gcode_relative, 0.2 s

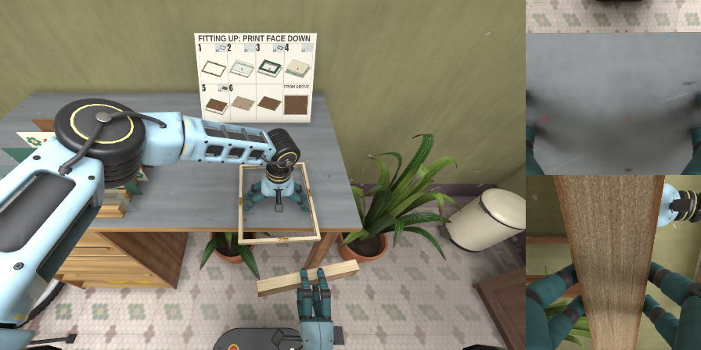R 265 -110 869, 100 -1 0, 0 0 100, 47, tips 18 -32 131, 19 32 131, -19 32 131, -19 -32 131. L 467 -39 868, 0 0 -100, 2 100 0, 112, tips 18 80 122, 19 -81 121, -19 -82 121, -19 82 121. Base. Head 0 51. Camera 128 -1 1429, 62 0 -78, 0 -100 0

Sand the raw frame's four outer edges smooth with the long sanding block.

T1 G91 G1 X0.0 Y0.0 Z0.0 A0.0 B0.0 C0.0 S32.4
T2 G91 G1 X11.1 Y-1.4 Z-2.5
T2 M100 (thumb) 0.0 6.8 -4.1
T2 M100 (index) 0.0 -6.7 -3.7
T2 M100 (middle) 0.0 -5.3 -3.4
T2 M100 (ring) 0.0 6.0 -3.8
